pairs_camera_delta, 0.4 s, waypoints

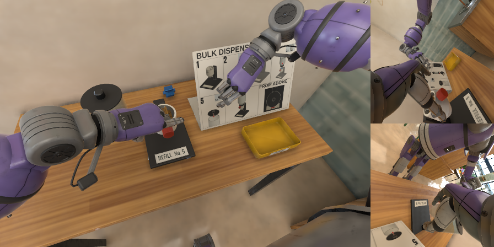R 117 -81 493, -40 35 85, -46 73 -51, 33, tips 15 14 124, 15 80 125, 6 44 74, -10 40 66. L -64 16 424, 18 14 97, -90 42 11, 72, tips 15 13 123, 15 -106 124, 6 -43 76, -10 -40 67. Base. Head -22 55. Camera 1375, 0 -58 -82

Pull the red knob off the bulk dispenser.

R: position x=+0 y=+0 z=+0 grip=+1 thumb thumb_x=+0 thumb_y=+0 thumb_z=+0 index index_x=+0 index_y=+0 index_z=+0 middle middle_x=+0 middle_y=+0 middle_z=+0 ring ring_x=+0 ring_y=-1 ring_z=+0 | L: position x=+7 y=+6 z=+33 grip=-19 thumb thumb_x=+0 thumb_y=-14 thumb_z=+2 index index_x=+0 index_y=+11 index_z=+1 middle middle_x=+0 middle_y=+0 middle_z=-1 ring ring_x=+0 ring_y=+0 ring_z=-1 | base forward=+0 left=+0 turn_left=+0.0
